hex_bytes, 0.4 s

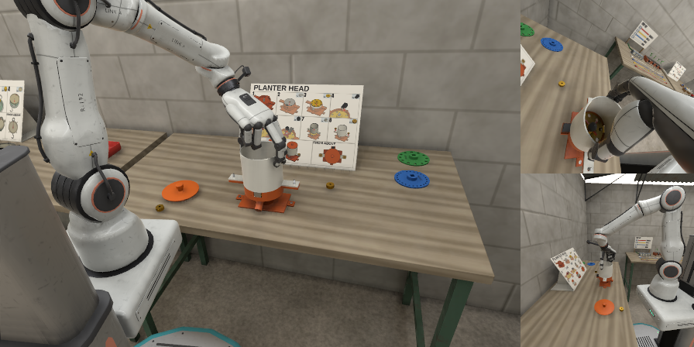R -31 450 862, 1 100 -1, 74 -1 -67, 121, tips 21 -6 177, 34 137 178, 8 136 178, -15 61 79, -31 60 72. Base. Camera 627, -4 52 86, 100 7 0

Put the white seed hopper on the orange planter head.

8008008008008008000007FD77E7EF7F484D8008008698008007D88518047DF850800800800
